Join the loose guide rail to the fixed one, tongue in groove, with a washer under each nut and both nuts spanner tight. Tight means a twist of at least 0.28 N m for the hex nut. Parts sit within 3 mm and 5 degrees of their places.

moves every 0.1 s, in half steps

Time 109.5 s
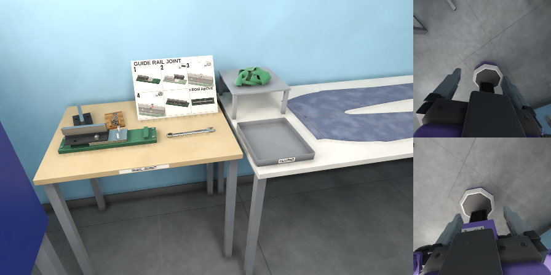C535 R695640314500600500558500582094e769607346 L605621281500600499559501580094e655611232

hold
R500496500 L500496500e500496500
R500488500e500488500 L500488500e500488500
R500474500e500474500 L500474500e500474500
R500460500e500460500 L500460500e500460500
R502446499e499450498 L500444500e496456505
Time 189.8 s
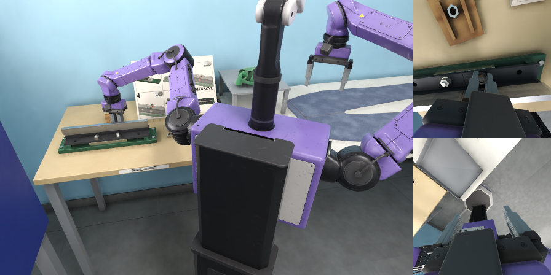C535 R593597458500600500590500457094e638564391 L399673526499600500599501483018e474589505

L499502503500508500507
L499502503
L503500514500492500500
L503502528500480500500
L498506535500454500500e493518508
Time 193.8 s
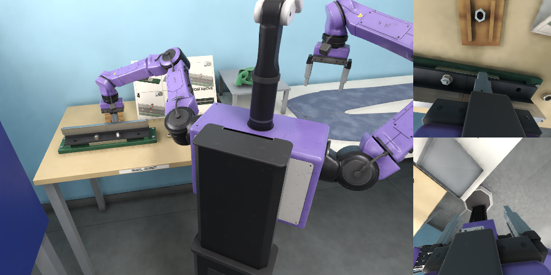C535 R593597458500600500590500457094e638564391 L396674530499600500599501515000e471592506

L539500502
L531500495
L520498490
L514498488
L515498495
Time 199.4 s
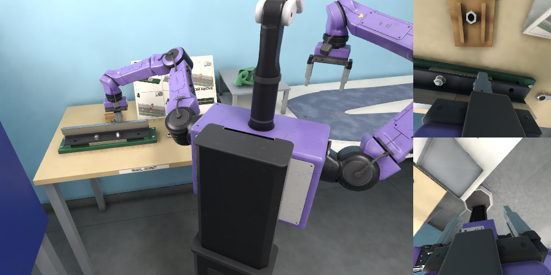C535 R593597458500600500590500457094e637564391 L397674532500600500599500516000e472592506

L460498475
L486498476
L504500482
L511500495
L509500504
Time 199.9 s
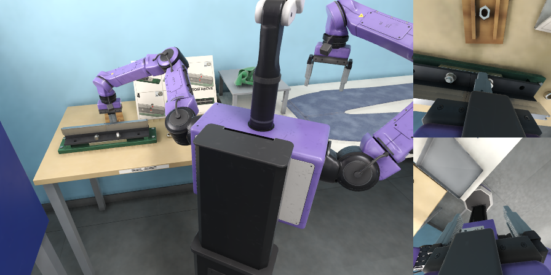C535 R593597458500600500590500457094e637564391 L394674528499600500599501516000e469591505

L509502509
L514502511
L530502511e525502505
L545502509
L547502503
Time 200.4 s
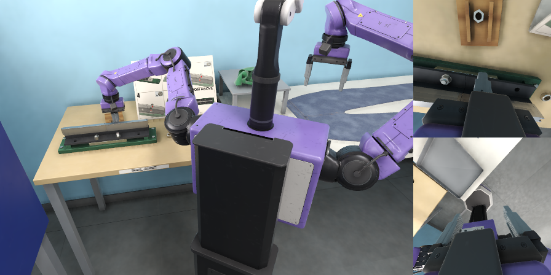C535 R592597458500600500590500457094e638564391 L397674531499600500599501515000e473591506

L536502495
L521500489
L513500486
L512500492
L512500501
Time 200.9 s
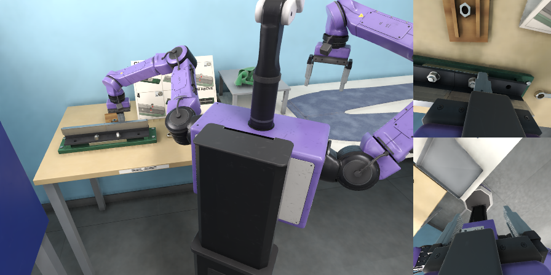C535 R593597458500600500590500457094e638564391 L402674530499600500599501515000e477590506

L499498512
L481498516
L456500511
L439502500e447518502
L443502484e455516500
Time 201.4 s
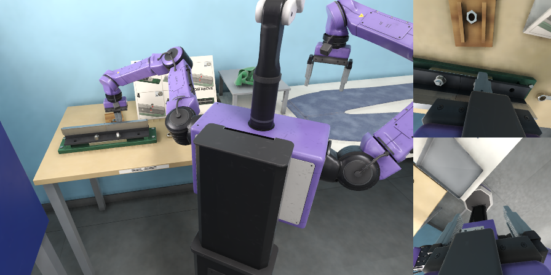C535 R593597458500600500590500457094e638564391 L399674532500600500599501515000e472591506

L457500477
L478500480
hold
hold
hold
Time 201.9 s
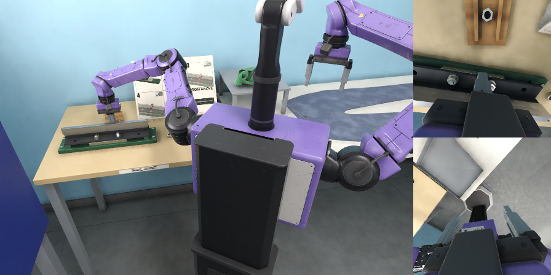C535 R593597458500600500590500457094e638564391 L392674529500600500599500515000e468593506

hold
L507500496
L515500495
L518500500
L514498506
L512498510
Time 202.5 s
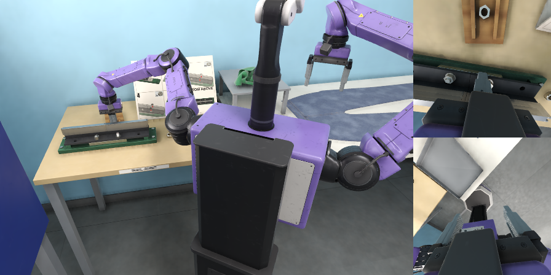C535 R593597458500600500590500457094e638564391 L394675528499600500599501516000e470592506

L517498512
L530498511
L543496510
L542496503
L533498494
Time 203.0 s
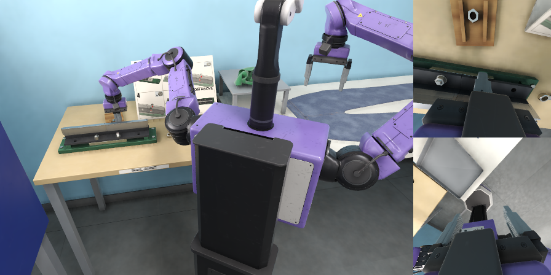C535 R593597458500600500590500457094e637564391 L398675531499600500599501515000e474591506

L520498487
L513498486
L514498493e516500501
L513498500e515506503
L501496511
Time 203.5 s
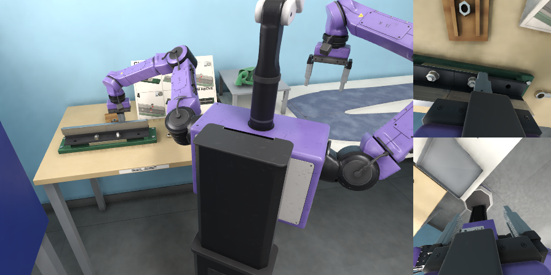C535 R593597458500600500590500457094e638564391 L403674530499600500599501515000e478590506

L480496517
L454498510
L436500499
L441502485
L459502476
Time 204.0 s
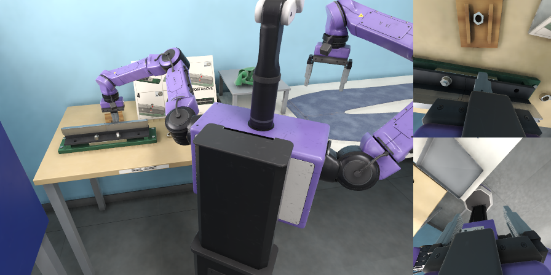C535 R593597458500600500590500457094e638564391 L394674531500600500599500516000e469592506

L489500479
L511500486
L514500497
L510502506
L507502510
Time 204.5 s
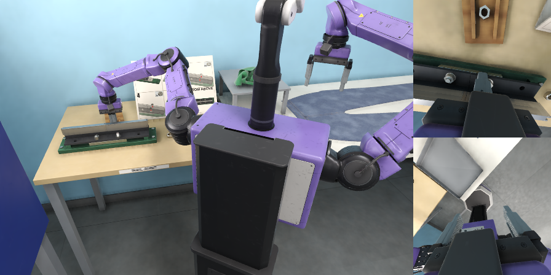C535 R593597458500600500590500457094e638564391 L394674528499600500599501516000e469591505

L514502511e513506504
L530502510
L545502509
L546500501
L535498494
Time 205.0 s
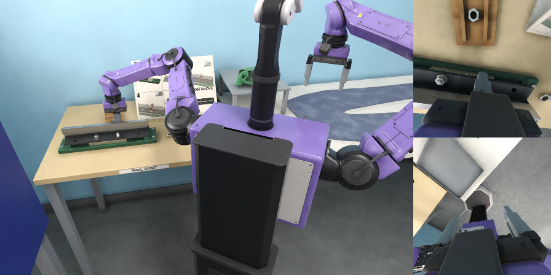C535 R593597458500600500590500457094e638564391 L399675531499600500599501515000e474591506

L520496490
L514496488
L518498491
L521498498
L511498504
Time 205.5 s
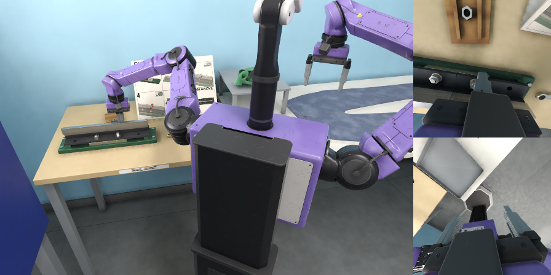C535 R592597458500600500590500457094e638564391 L401674531499600501599501515000e477590506

L488498508499494498500
L458500510500466500500e462516504
L444506504500438500527e453520504
L455504500500442500500e466518504
L477500498500466500500
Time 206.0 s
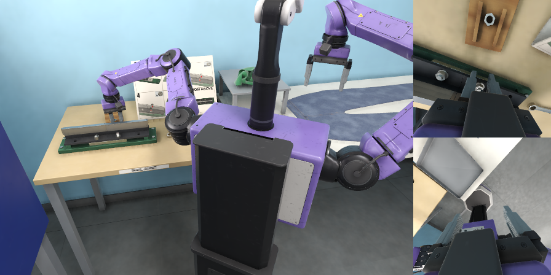C535 R593597458500600500590500457094e638564391 L395675532499600500592501540027e470593506

hold
L501498497500494500500
L503500487500476500500
L505498475500458500500
L510498470500462500500
